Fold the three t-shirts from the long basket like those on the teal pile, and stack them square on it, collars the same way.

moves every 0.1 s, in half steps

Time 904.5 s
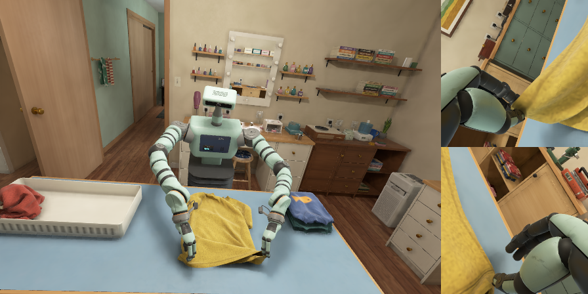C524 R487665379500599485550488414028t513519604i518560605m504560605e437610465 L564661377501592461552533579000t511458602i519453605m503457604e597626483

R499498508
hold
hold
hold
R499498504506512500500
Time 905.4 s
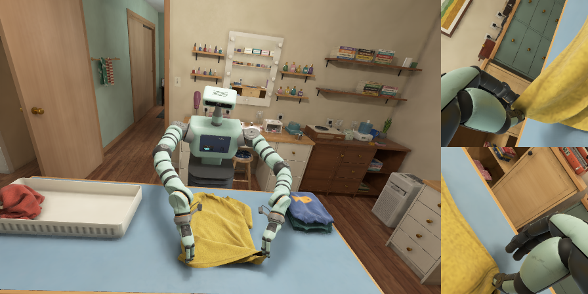C524 R488666379499600495533496406028t513519604i518560605m504560605e443610464 L564661377501592461552533579000t511458602i519453605m503457604e597626483

R499504502511522500500
R499510504506514500500
R498514506
R496516505
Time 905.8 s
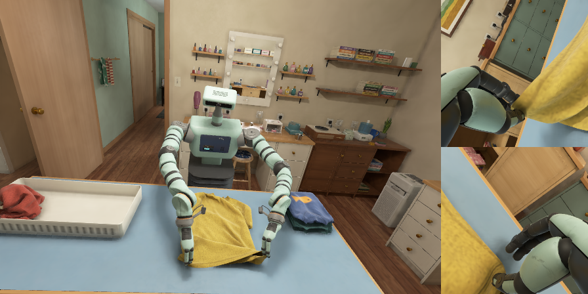C524 R488669379499600501522501402028t513519604i518560605m504560605e449612464 L564661377501592461552533579000t511458602i519453605m503457604e597626483

R496516505
R498514506
R500512506
R500506506
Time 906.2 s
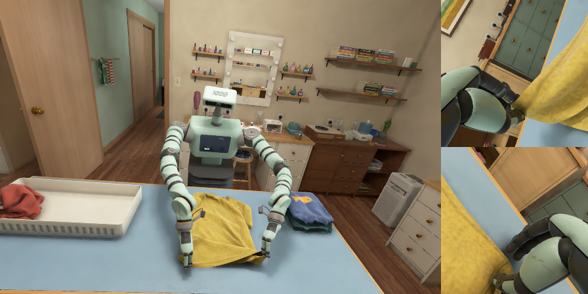C524 R488673379498600500522501403028t513519604i518560605m504560605e451615465 L564661377501592461552533579000t511458602i519453605m503457604e598626483

R497500507
hold
hold
hold
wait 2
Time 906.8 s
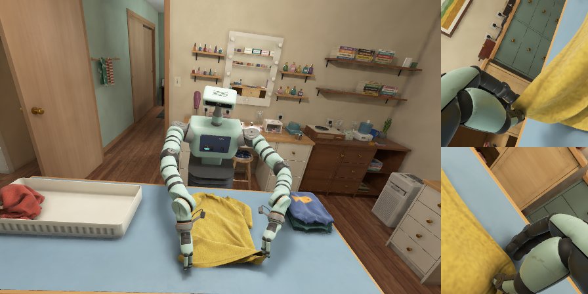C524 R488674379498600500522501403028t513519604i518560605m504560605e451615465 L564661377501592461552533579000t511458602i519453605m503457604e598626483

R497494507
hold
hold
hold
R499496508i500499500
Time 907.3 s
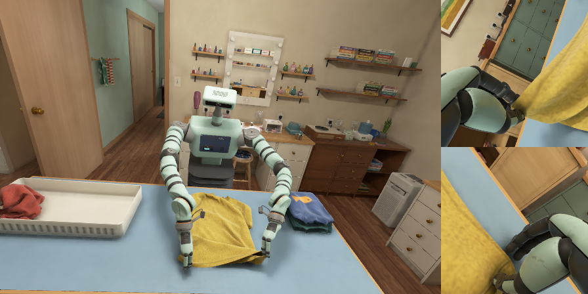C524 R488674379498600500522501403028t513519604i518560605m504560605e450615465 L564661377501592461552533579000t511458602i519453605m503457604e598626483

Rt500506499i500496499m500498500
R498496510t500501500i500498500
Rt500504500i500496500m500496500
R498496510m500496501
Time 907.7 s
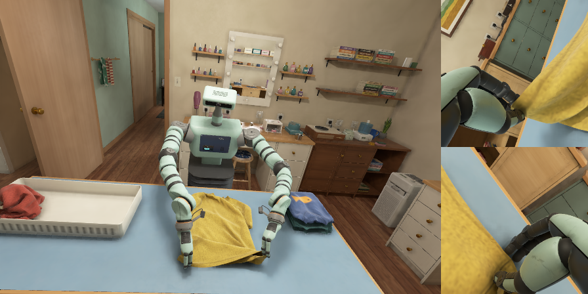C524 R488674380498600500522501403021t513522604i518556605m504557605e449614465 L564661377501592461552533579000t511458602i519453605m503457604e598626483

R498496510i500496500m500496500
R498496510t500503500i500496500m500495500
Ri500496500m500495500
R499494508t500503500i500495500m500495500
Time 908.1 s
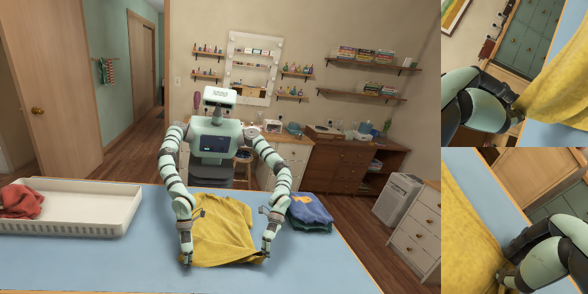C524 R488674380498600500522501403013t513525604i518551605m504551605e448614465 L564661377501592461552533579000t511458602i519453605m503457604e598626483

Rt500503500i500495500m500495500
R498496510t500503500i500495500m500495500e506498500
Rt500503500i500495500m500495500
Rt500503500i500495500m500495500
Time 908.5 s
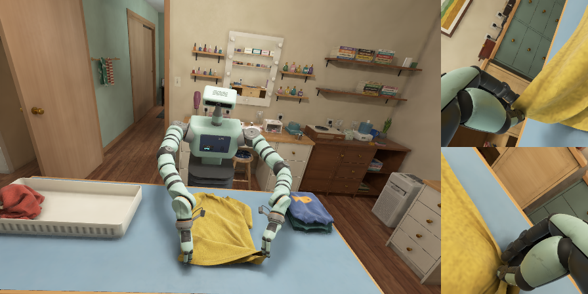C524 R488674381498600500522501403004t513529604i518546606m504545606e447612465 L564661377501592461552533579000t511458602i519453605m503457604e597626483

Rt500504501i500495500m500495500
Ri500494499m500494500
Rt500505500i500494498
Rt499507500
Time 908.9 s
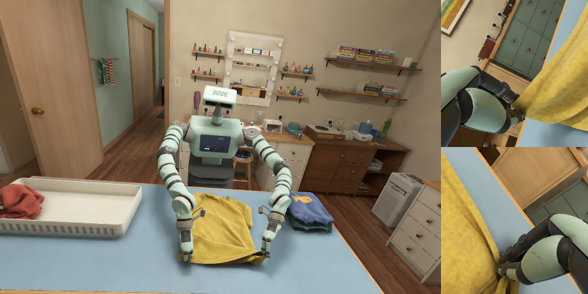C524 R488674381498600500522501403000t513531605i518540605m504540606e447612465 L564661377501592461552533579000t511458602i519453605m503457604e597626483

Rt499507499
Rt500509499
Rt501512496i499497499m500495497
Rt502521490i498490495m501492495
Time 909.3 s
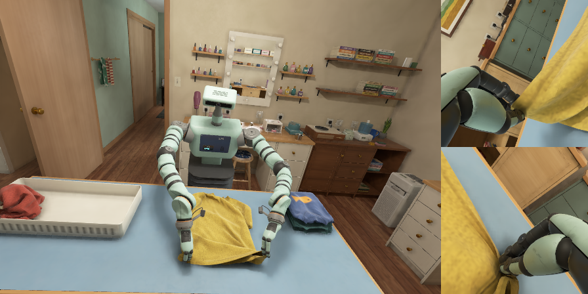C524 R488674381498600500522501403000t512537605i518541605m503538605e447612465 L564661377501592461552533579000t511458602i519453605m503457604e597626483

Rt504531485i497482491m501490494
R497486507496494500500i497481490
R496472509489486500500
R494466510487482499500
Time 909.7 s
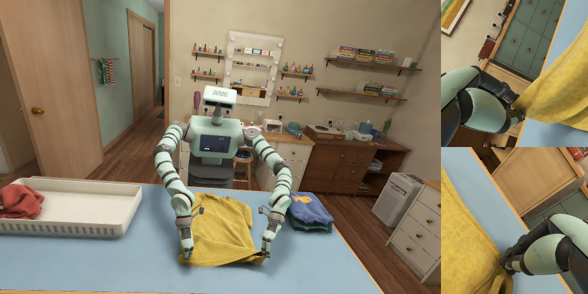C524 R487670381498600495529496404000t511541604i518538604m504538605e443610465 L564661377501592461552533579000t511458602i519453605m503457604e597626483

R494466510489482500500
R494466509489482500500
R495468507489482500500
R498480506492488499500t502496501i500503501m500504500
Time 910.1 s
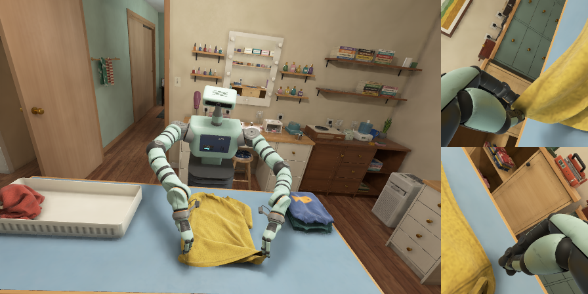C524 R486664382499599486541488410000t511541604i518539604m504538605e435606465 L564661377501592461552533579000t511458602i519453605m503457604e597626483

R498492506
R499496504500500500500
R500496504t502504498i499495498m500501500
Rt502510495i499491496m500498499
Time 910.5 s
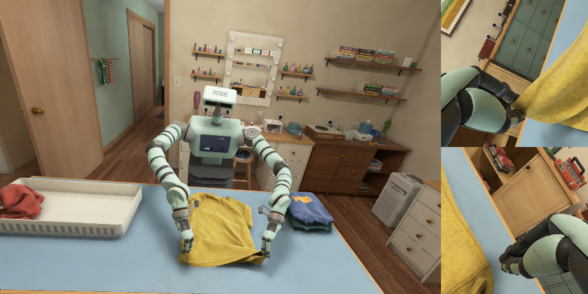C524 R486664382500599486542487410000t511539604i518542605m504540604e434606465 L564661377501592461552533579000t511458602i519453605m503457604e597626483

Rt503512495i498490496
Rt504516493i498487495m500496498
Rt504519491i498486493m500495497
Rt504511496i500491496m500498499
Rt504505498i500497499m500499500
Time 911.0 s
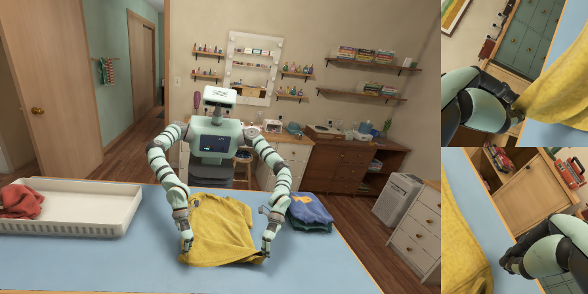C524 R486664382500599486542487410000t510541603i517539604m503540604e434606465 L564661377501592461552533579000t511458602i519453605m503457604e597626483

Rt504510496i499494497m501498499
Rt503509496i499493497
Ri499493497
Rt504513494i499491496m500496498
Rt504515494i498490496
Rt504514494
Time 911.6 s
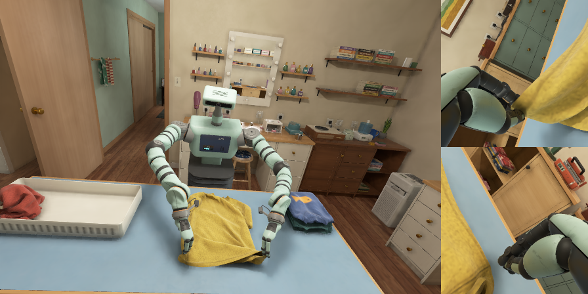C524 R486664382500599486542487410000t511541603i519538604m503540604e434606465 L564661377501592461552533579000t511458602i519453605m503457604e597626483

Rt502497501i498502501m501501501
Rt502495501i498504501m501502501
Rt502496501
Rt502502500i499499500m500499500
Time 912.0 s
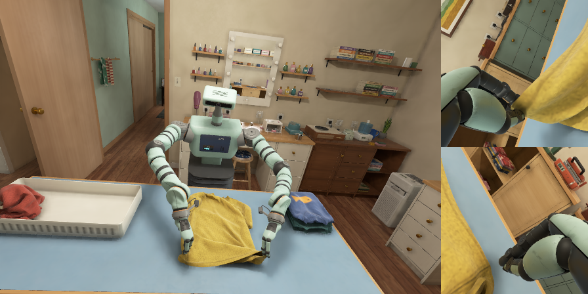C524 R486664382500599486542487410000t510539603i518539604m504541605e434606465 L564661377501592461552533579000t511458602i519453605m503457604e597626483

Rt504513495i499493497m500496498
Rt504512496i499494497
Rt503503499i500498499m500499499
Rt503504498i500498499
Rt504510496i499494498m501497498
Rt504513494i499492496m501495497
Rt504516493i499490495m501494497
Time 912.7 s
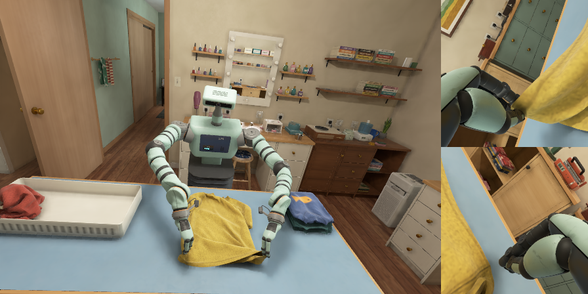C524 R486664382500599486542487410000t511542603i518537604m503541604e434606465 L564661377501592461552533579000t511458602i519453605m503457604e597626483

Rt504513494i499492496m500495497
Rt504515493i498492496m500494497
Rt504513494i499493497m501495498
Rt504512495
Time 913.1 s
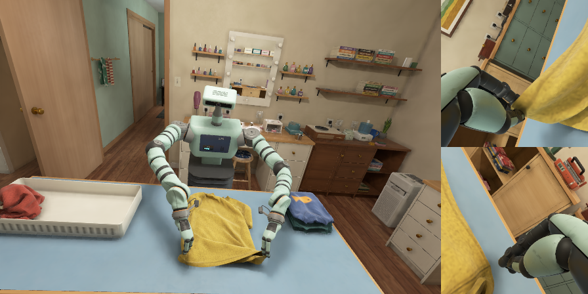C524 R486664382500599486542487410000t510542603i517538604m503542605e434606465 L564661377501592461552533579000t511458602i519453605m503457604e597626483

Rt503508497i499496498m501496499
Rt505508497i501495498m500496498
hold
Rt504507497i500496498
Rt503503499i500498499m501497499
Rt503505498i499497499
Rt504510495i499494497m501495497
Rt503509497i499495498m500495498
Rt504509497i499495498
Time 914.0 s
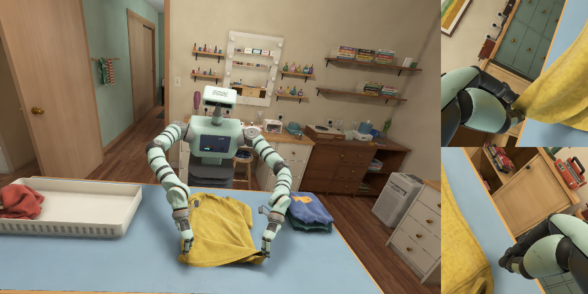C524 R486664382500599486542487410000t511542603i518538604m504542605e434606465 L564661377501592461552533579000t511458602i519453605m503457604e597626483

Rt504511495i499494497m500495497
Rt503499500i500501500m501499499
Rt503500500i500501500
Rt504511495i499493497m501495498
Rt505517491i499489494m501492496
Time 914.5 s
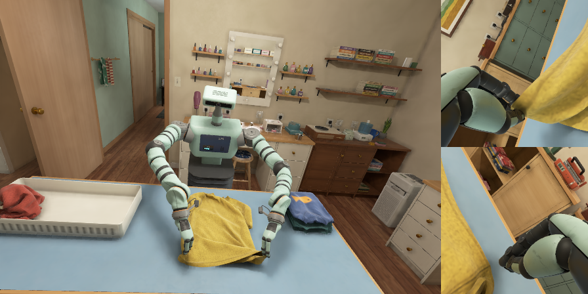C524 R486664382500599486542487410000t510542603i518538604m504542605e434606465 L564661377501592461552533579000t511458602i519453605m503457604e597626483

Rt504515492i499490495m500493496
Rt504514494i499492496m500493497
Rt505518491i499489495m500492496
Rt506516492i500491495m501493496
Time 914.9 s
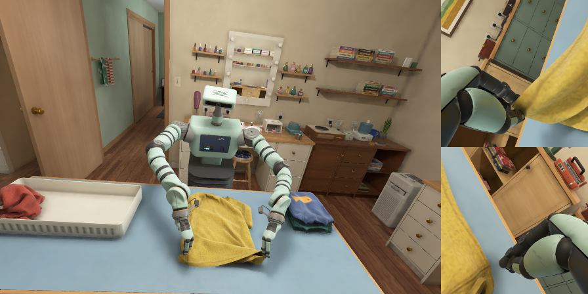C524 R486664382500599486542487410000t510542603i517537604m503542605e434606465 L564661377501592461552533579000t511458602i519453605m503457604e597626483

Rt504508497i500496498m501495498
Rt503498501i500502501m501499500
Rt503503499i500499500m501497499
Rt503498501i500502501m500499500
Rt503505498i499497499m500496498
hold
Rt503501500i500499500m500498499
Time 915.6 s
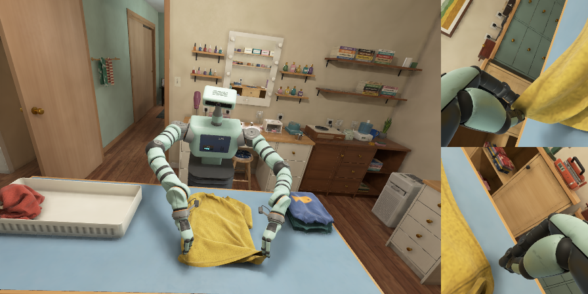C524 R486664382500599486542487410000t510541603i518538604m503542605e434606465 L564661377501592461552533579000t511458602i519453605m503457604e597626483

Rt503504499i500498499m501497499
hold
Rt503497501i500503501m500500499
Rt502496501i500504501m500500499
Rt502497501i500503501
Rt504508497i499496498m500496498
Rt504511496i499493497m500495498
Ri499494497
Rt504507497i500497498m501496498
Rt504502499i501500500m501498499
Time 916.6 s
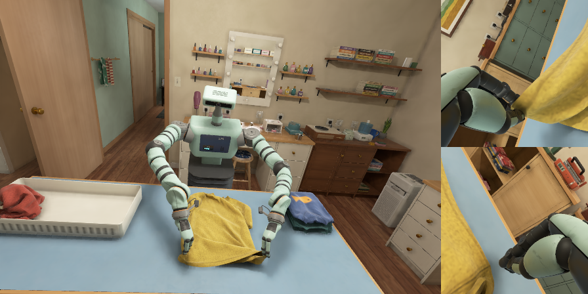C524 R486664382500599486542487410000t510541603i517538604m503542605e434606465 L564661377501592461552533579000t511458602i519453605m503457604e597626483

hold
Rt505515493i499491496m501493496
Rt505518492i498489495m501492496
Rt504514494i499492496m501493497
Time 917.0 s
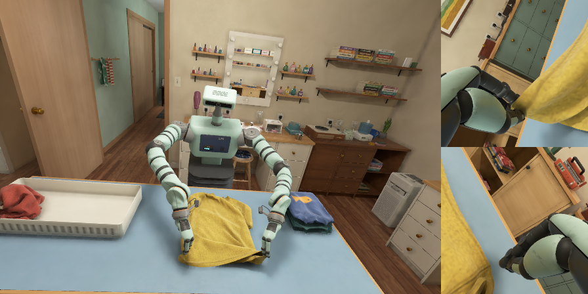C524 R486664382500599486542487410000t510542603i517537604m504542605e434606465 L564661377501592461552533579000t511458602i519453605m503457604e597626483

Rt504508497i500496498m500496498
Rt503503499i500499500m500497499
Rm500497498
Rt504506498i500497499m500496498
R498496506497490503500t503503498i500499499m500498498
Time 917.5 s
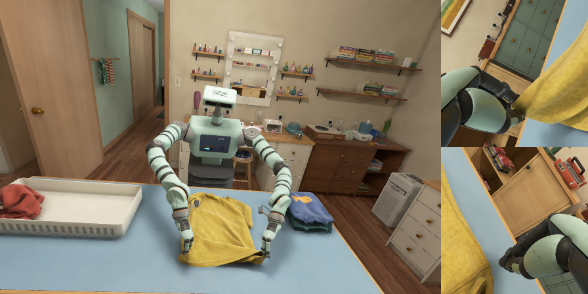C524 R486664382500599486542487410000t510541603i517538604m503542606e434606465 L564661377501592461552533579000t511458602i519453605m503457604e597626483

R498496506494476509500t503499500i500501500m500499499
R498496506493470512500t503490502i501511503m500506500
R497496507491470511500i501509502m500504500
R497496507492470510500t503489502i500509501m500506500
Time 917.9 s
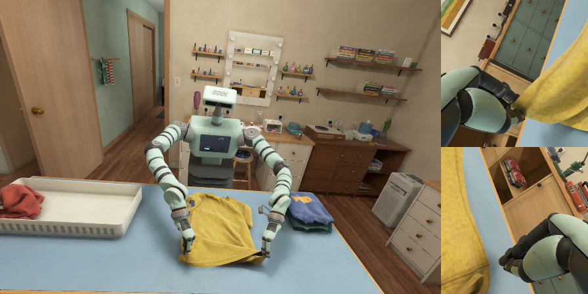C524 R485664382495598480560487421000t510539603i518539605m503546605e432608466 L564661377501592461552533579000t511458602i519453605m503457604e597626483

R498496506492468510500t503492502i500508502m501500500
R498496506491468511500t502493501i500508500m501504500
R497498507493470512500t501498500i500504500m500501500
R497496507493470512500t500494500i500507499m500506500
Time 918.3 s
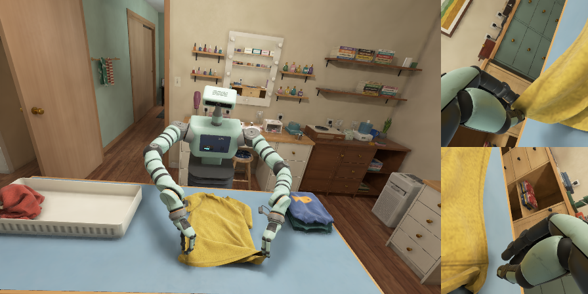C524 R484664382493596473579489439007t512529605i518549606m504549605e431611466 L564661377501592461552533579000t511458602i519453605m503457604e597626483

R497496507491468511500t500499500i500503500m500502500
R498496506492468510500t500495500i500506500m500506500
R498496506492470510500t500499500i500501500m500501500
R497496507491470511500t500493500i500506500m500506500
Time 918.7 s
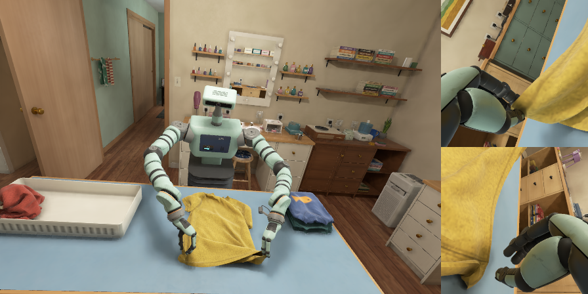C524 R483664381492593465592493461016t512525604i518554606m503554605e431615466 L564661377501592461552533579000t511458602i519453605m503457604e597626483

R499496508491470511500t500499500i500501500m500501500
R499496508493470512500t500494500i500506500m500506500
R498496506493470512500t500499500i500501500m500501500
R498496506495480507500t500494500i500506500m500506500
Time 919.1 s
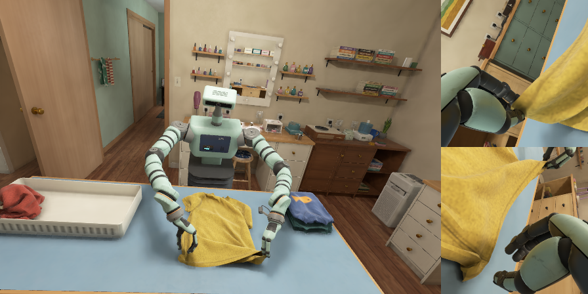C524 R482663381493590458599500484025t512521605i518558606m503558605e434616466 L564661377501592461552533579000t511458602i519453605m503457604e597626483

Rt500499500i500501500m500501500
R498498506t500498500m500501500
R497498507e505496498
hold
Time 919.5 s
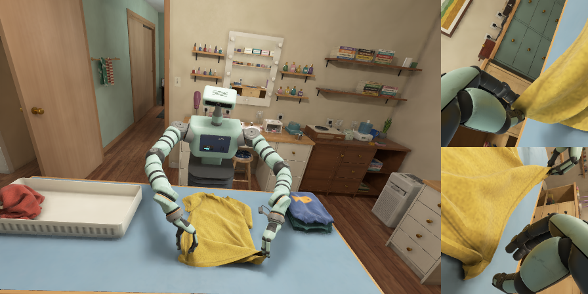C524 R482664381494590457599501486028t512519605i518560606m503560605e433616466 L564661377501592461552533579000t511458602i519453605m503457604e597626483

R500496504
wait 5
R500496504
hold
hold
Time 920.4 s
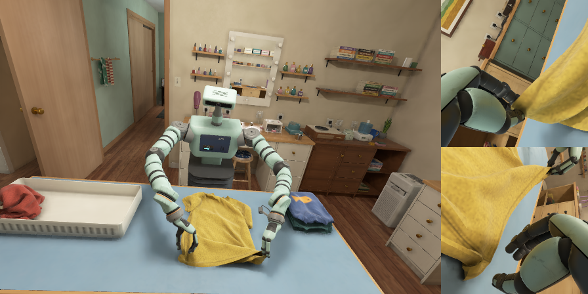C524 R482664381494590457599501486028t512519605i518559606m503560605e433616466 L564661377501592461552533579000t511458602i519453605m503457604e597626483

R499512502i500501500
R500526500m500501500
R499530502
R499528502
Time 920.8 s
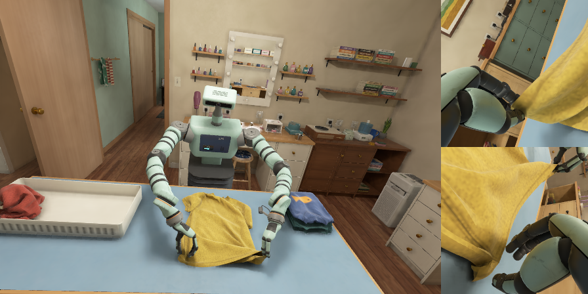C524 R482669381494590457599501486029t512519605i518560606m503561605e436619466 L564661377501592461552533579000t511458602i519453605m503457604e597626483

R499524504
R500518504
R500516504
R498516506
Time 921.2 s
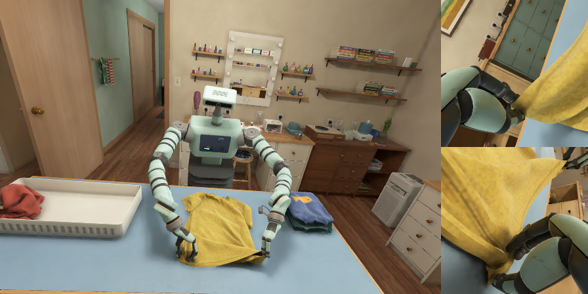C524 R482675380494590457599501486029t512519605i518560606m503561605e438622466 L564661377501592461552533579000t511458602i519453605m503457604e597626483

R498508506
hold
hold
hold
hold
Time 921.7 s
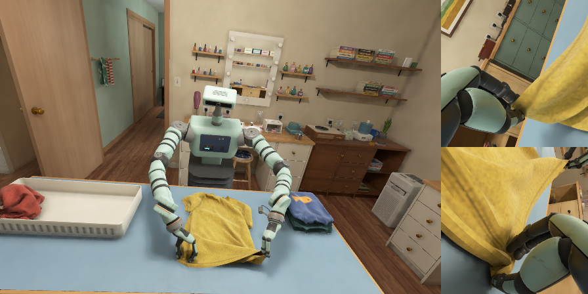C524 R482675380494590457599500486029t512519605i517560605m503561605e439623466 L564661377501592461552533579000t511458602i519453605m503457604e597626483

Rt501502500i501498500m500497500
Rt501509498i500495499m500497499
Rt502518495i500489497m500494498
Rt502521493i500486496m500493498
Rt502518493i500487496m500494498
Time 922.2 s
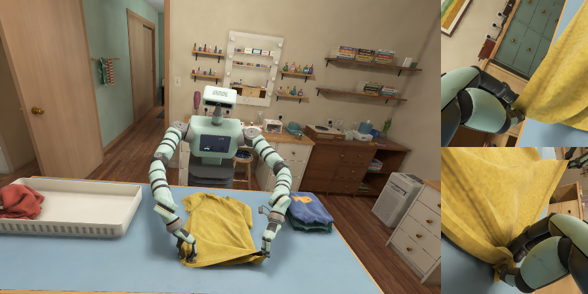C524 R482676380494590457599500486007t514534601i517551603m503555604e439623466 L564661377501592461552533579000t511458602i519453605m503457604e597626483

Rt502514494i500489497m500494498
Rt501512495i500490497m500495499
Rt502513494i500489496m500496499
Rt502514493i500487495m500496499
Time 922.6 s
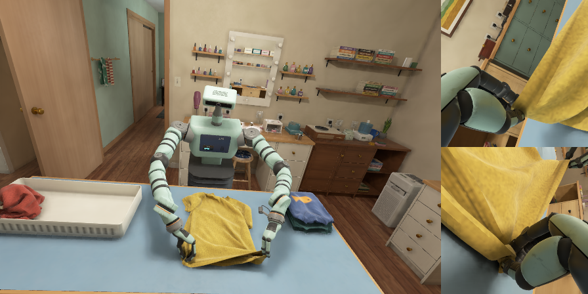C524 R482676380494590457599500486000t514538600i517549603m503550603e439623466 L564661377501592461552533579000t511458602i519453605m503457604e597626483

Rt502515493i499486495m500495499
Rt502516493i499486495
Ri499485494m500496499
Rt502517492i500484494m501496499
hold
Rt503518491i501483493
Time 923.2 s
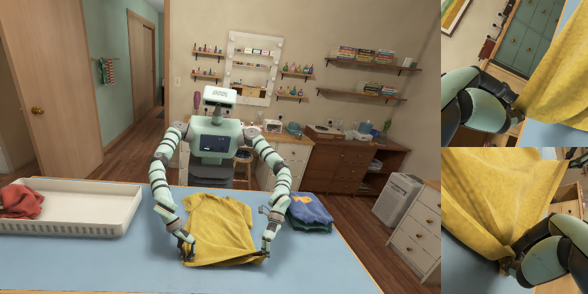C524 R482676380494590457599500486000t513538601i515549604m504546603e439623466 L564661377501592461552533579000t511458602i519453605m503457604e597626483

Ri502483493m500496498
hold
Rm500495498
Rt502518490i500482492
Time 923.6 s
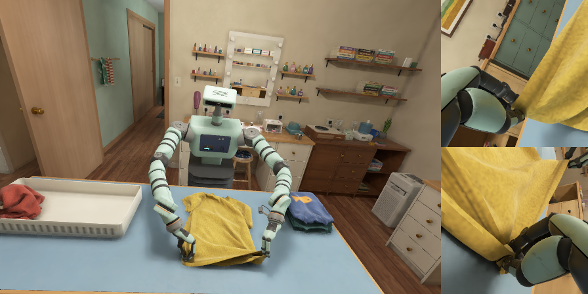C524 R482675380494590457599500486000t514539601i518549604m504543601e439623466 L564661377501592461552533579000t511458602i519453605m503457604e597626483

hold
hold
hold
Rt504518491
hold
